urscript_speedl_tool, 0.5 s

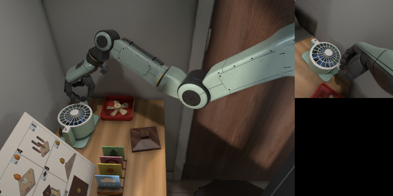R -261 562 661, -1 100 -1, -100 -1 -8, 28, tips 20 33 149, 31 79 150, 8 80 150, -13 48 79. Base. Camera 1426, 0 65 76, 100 0 0

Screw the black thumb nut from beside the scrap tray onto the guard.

speedl(in_tool([0.001, 0.001, -0.001, 0.02, -0.02, -0.20]), a=5)
rq_move(195)
set_thumb([0.000, 0.000, 0.000])
set_index([0.000, 0.000, 0.000])
set_middle([0.000, 0.000, 0.000])
set_ring([0.000, 0.000, 0.000])
set_base([0.000, 0.000, 0.000])
